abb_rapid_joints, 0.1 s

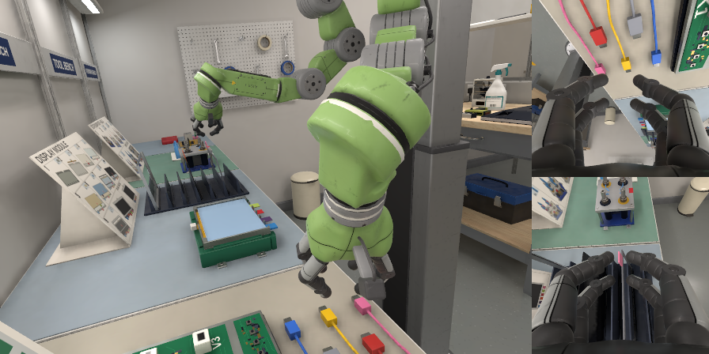R joints -6 -28 69 64 90 120 -50, 472 -346 212, 12 -74 -66, -99 -10 -7, 14, tips 18 -15 146, 18 15 147, -18 16 146, -18 -16 147. L joints 53 -1 57 34 128 153 -126, 339 459 99, -9 -44 -90, 98 -21 0, 31, tips 18 23 146, 18 -23 146, -18 -23 146, -18 22 146. Torso joints 847. Base. Camera 494 805 371, -18 -94 -30, -97 22 -10
T_ROB_R: MoveAbsJ [-5.6,-28.0,69.0,64.2,89.9,120.4,-49.8], vmax, fine, tool0;
T_ROB_R: g_MoveTo 14.5;
T_ROB_R: Set_thumb [18.4,-15.2,146.4];
T_ROB_R: Set_index [18.4,15.3,146.7];
T_ROB_R: Set_middle [-18.4,15.7,146.4];
T_ROB_R: Set_ring [-18.4,-15.6,146.7];
T_ROB_L: MoveAbsJ [52.9,-0.7,57.4,34.3,128.0,152.9,-126.4], vmax, fine, tool0;
T_ROB_L: g_MoveTo 30.7;
T_ROB_L: Set_thumb [18.3,23.2,146.5];
T_ROB_L: Set_index [18.4,-23.4,146.2];
T_ROB_L: Set_middle [-18.4,-23.2,146.1];
T_ROB_L: Set_ring [-18.4,22.2,146.1];
Set_torso [847.5];
Set_base [0.0,0.0,0.0];

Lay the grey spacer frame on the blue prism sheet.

T_ROB_R: MoveAbsJ [0.3,-23.9,64.9,62.1,94.2,113.4,-49.2], vmax, fine, tool0;
T_ROB_R: g_MoveTo 14.8;
T_ROB_R: Set_thumb [18.4,-14.4,146.4];
T_ROB_R: Set_index [18.4,15.3,146.6];
T_ROB_R: Set_middle [-18.4,15.4,146.3];
T_ROB_R: Set_ring [-18.4,-15.6,146.8];
T_ROB_L: Set_index [18.4,-23.2,146.2];
T_ROB_L: Set_middle [-18.4,-23.3,146.1];
T_ROB_L: Set_ring [-18.4,22.3,146.0];
